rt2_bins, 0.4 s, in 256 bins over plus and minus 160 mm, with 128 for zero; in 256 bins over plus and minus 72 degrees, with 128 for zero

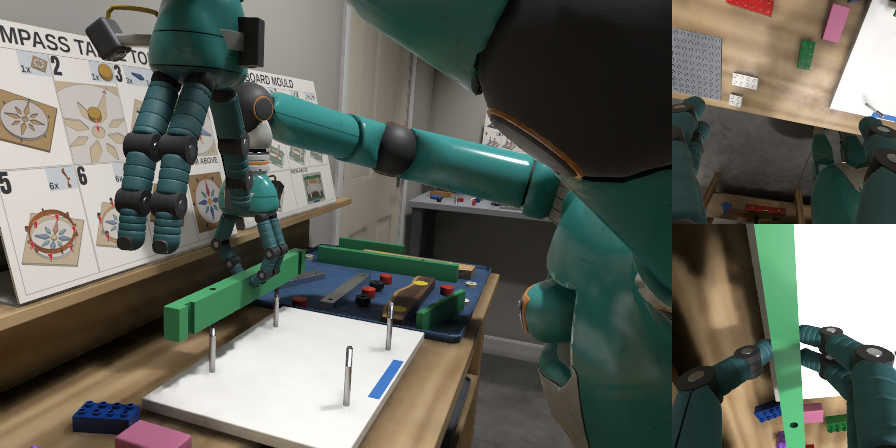R 567 -18 991, -2 0 -100, -98 21 2, 16, tips 0 -15 143, 12 17 145, -12 18 145. L 470 337 1149, 0 0 -100, 0 -100 0, 126, tips 0 75 145, 12 -74 147, -12 -74 147. Base. Camera 298 702 1218, 19 -96 -19, -98 -20 5

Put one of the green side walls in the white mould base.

0 128 128 123 128 128 128 254 128 128 128 128 128 128 128 128 128 128 128 128 128 128 128 0 128 128 128 128 128 128 128 128 128 128 128 128
